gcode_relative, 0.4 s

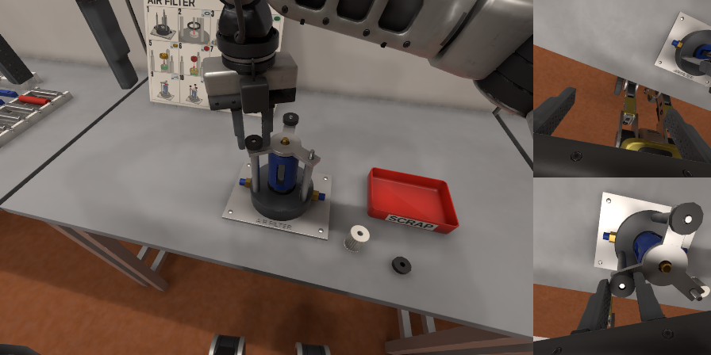R 396 52 183, 0 0 -100, 27 -96 0, 29. L 331 229 314, 0 0 -100, 0 -100 0, 110. Base. Head 5 50. Camera 117 7 422, 64 6 -77, 9 -100 0

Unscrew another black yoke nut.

T1 G91 G1 X0.0 Y0.0 Z0.0 A0.0 B0.0 C30.3 S25.3
